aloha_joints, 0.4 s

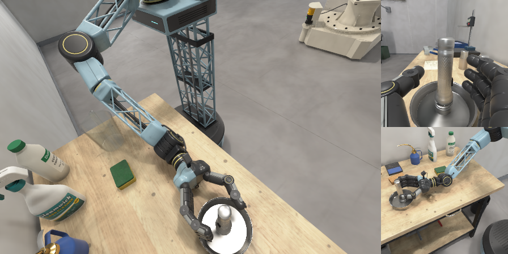R joints -17 104 62 81 112 37 -117, 478 850 109, 9 99 5, 100 -9 -2, 81, tips 0 -53 176, 30 51 178, 0 51 178, -30 51 179. Torso joints 727. Camera 558 922 581, -33 -56 -76, -77 63 -13
[-0.296, 1.817, 1.087, 1.406, 1.953, 0.646, -2.050, 0.53, 0.000, -0.053, 0.176, 0.030, 0.051, 0.178, 0.000, 0.051, 0.178, -0.030, 0.051, 0.179, 0.727]

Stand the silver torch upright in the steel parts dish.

[-0.233, 1.766, 1.084, 1.524, 2.024, 0.652, -2.119, 0.76, 0.000, -0.072, 0.176, 0.030, 0.069, 0.179, 0.000, 0.070, 0.179, -0.030, 0.070, 0.179, 0.727]
